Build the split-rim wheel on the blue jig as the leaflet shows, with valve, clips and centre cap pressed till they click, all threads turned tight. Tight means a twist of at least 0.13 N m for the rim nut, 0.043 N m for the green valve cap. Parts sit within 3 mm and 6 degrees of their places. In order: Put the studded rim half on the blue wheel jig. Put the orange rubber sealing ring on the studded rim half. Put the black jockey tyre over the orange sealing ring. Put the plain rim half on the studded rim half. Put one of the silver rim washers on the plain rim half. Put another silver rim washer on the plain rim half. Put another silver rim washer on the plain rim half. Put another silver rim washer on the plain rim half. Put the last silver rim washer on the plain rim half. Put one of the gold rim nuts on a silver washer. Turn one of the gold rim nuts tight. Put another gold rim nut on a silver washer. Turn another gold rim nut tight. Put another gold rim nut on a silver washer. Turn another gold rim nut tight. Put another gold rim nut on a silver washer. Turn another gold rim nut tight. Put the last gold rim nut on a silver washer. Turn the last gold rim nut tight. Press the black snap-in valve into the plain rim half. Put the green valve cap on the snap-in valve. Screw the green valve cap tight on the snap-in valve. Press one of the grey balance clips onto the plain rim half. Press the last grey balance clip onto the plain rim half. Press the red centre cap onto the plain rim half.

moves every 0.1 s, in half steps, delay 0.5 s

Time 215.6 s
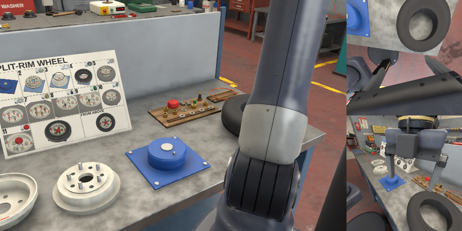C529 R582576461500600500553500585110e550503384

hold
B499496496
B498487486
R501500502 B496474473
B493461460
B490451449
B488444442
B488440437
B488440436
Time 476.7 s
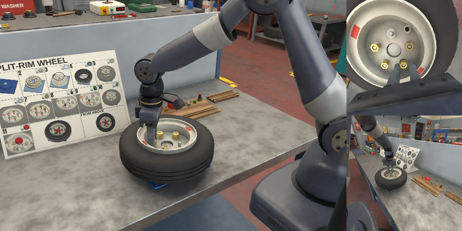C529 R484626439500600500488500401023e547516418

R503500500501380502500
R503500500501380502500
R503498500500380500500
R503498500500380500500
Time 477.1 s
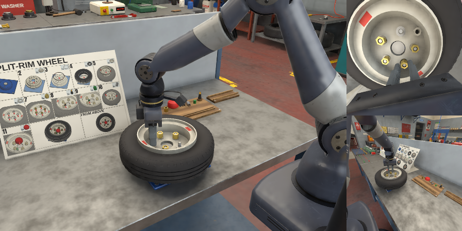C529 R484626439500600499524499403023e547516418

R503498500500380500500
R501496502500380500500
R501498502500380500500
R503500500500382500500
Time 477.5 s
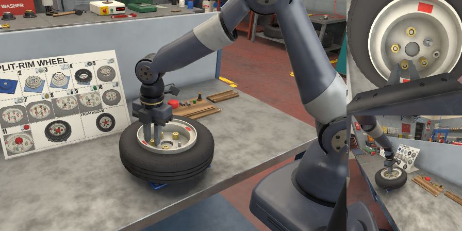C529 R484627439500600500591500458023e547516418

R504500499500380500500
R502498499500380500500
R502498499500380500500
R504498499500382500500
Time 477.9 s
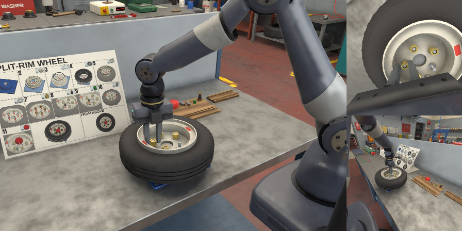C529 R483626439500600500589500545023e548516418

R504498499500380500500
R503498500500380500500
R501500502500380500500
R503500500500380500500
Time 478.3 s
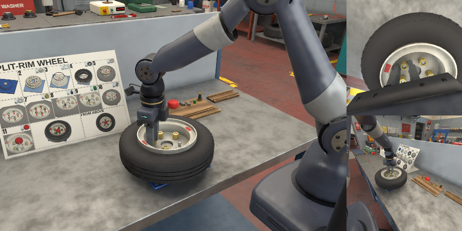C529 R484627439500600500520500598023e547516418

R503498500500380500500
R503496500501382502500
R503498500500380503500
R503498500500390500485
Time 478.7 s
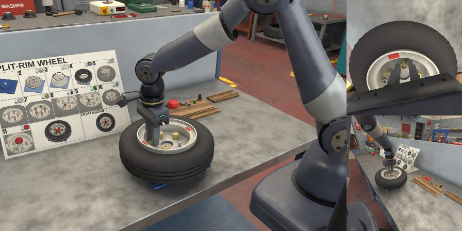C529 R484627438500600500428500569023e547516418

R503498500500430500500
hold
hold
R502498499500500500500
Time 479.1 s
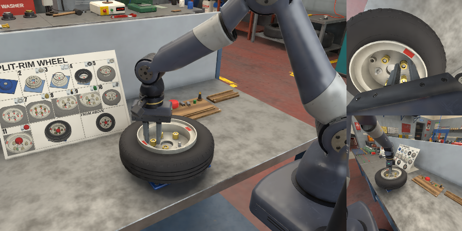C529 R484626439500600500400500498023e548516418

hold
hold
R502500499500548500500
R502500499500596500500
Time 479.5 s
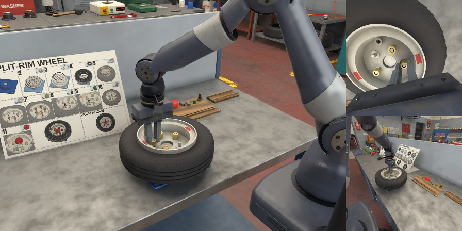C529 R485626439500600500415500447016e548516418

R499500498500614500500
R499500498500616500500
R499500498500614500500
R499500498500614503500
R498500497500616503500
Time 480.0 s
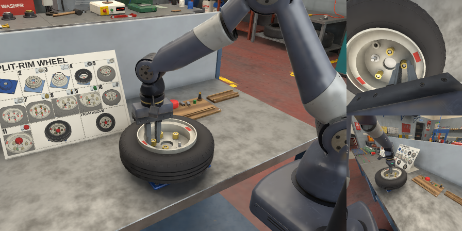C529 R485626439500600500405500469016e548516418

R496500498500618500500
R496500498500618500500
R496500498500616503500
R496500498500616503500
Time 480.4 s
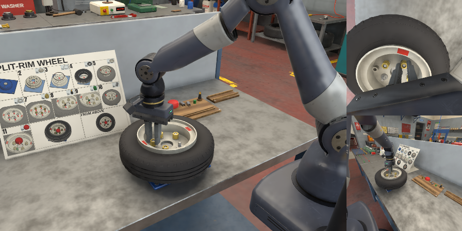C529 R485626439500600500414500551016e547516418

R496500498500616503500
R497500500500616503500
R497500500501616502500
R497500500501616502500
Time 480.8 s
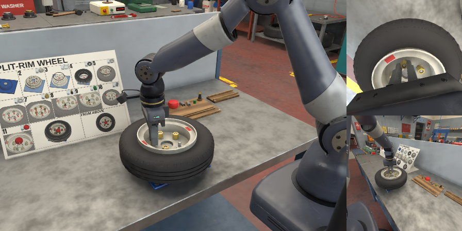C529 R484627439501600500494500600016e547516418

R497500500501616502500
R497500500500618503500
R498500501500616503500
R498500501501616502500
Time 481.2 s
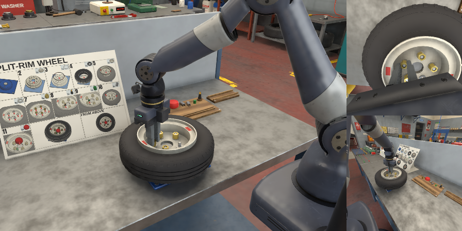C529 R484627439501600500564500577016e547516418

R498500501501610502500
R498500501501568502500
R500500500498526501500
hold
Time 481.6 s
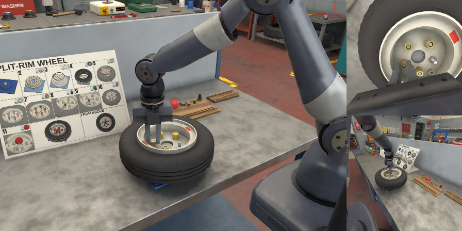C529 R484627439501600500600499502016e547516418

hold
R501500502501538502500
R501500502501578502500
R501500502500592500500
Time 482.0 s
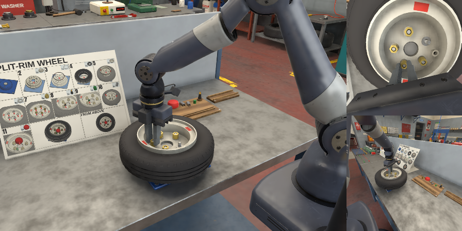C529 R484627439501600500582499443016e547516418

R501500502500586500500
R503500500500554500500
hold
hold
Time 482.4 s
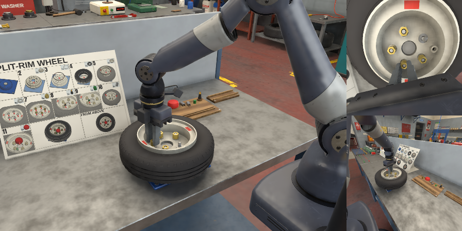C529 R484627439500600499569499428016e547516418

R503500500500502500500
hold
R503500500500502500514
R503500500500502500508
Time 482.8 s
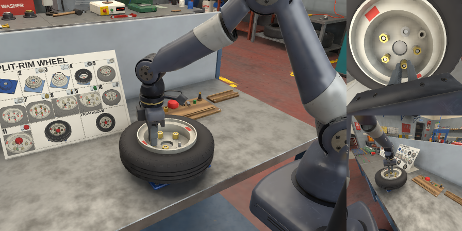C529 R484627439500600499527499404016e547516418

hold
hold
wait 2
R501472502
R500450507500498500500
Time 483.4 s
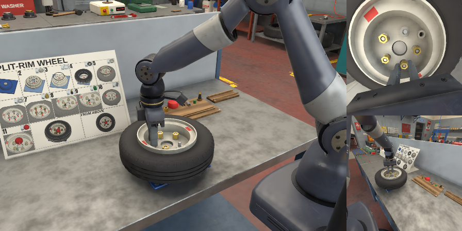C529 R484627439500600499526499403027e547516418

R505450534500492500500
R507464565500488500500
R507476592500484500500
R508486607500482500500
R512492612500480500500
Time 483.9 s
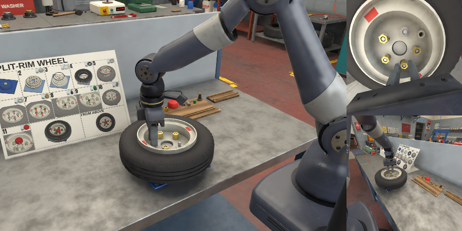C529 R484625439500600499525499403024e548515418

R514498608500480500504
R515500606501482502500
R512502606501482502500
R511504604502482499497
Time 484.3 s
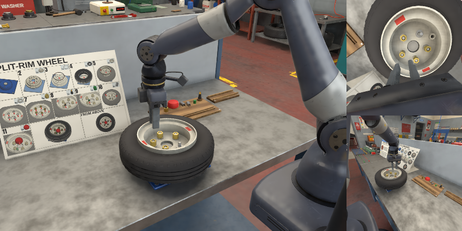C529 R485617452500600499533499406024e551514422

R509508601502482499500
R512512599501482502500
R514514592501484502500
R512520586500484500500
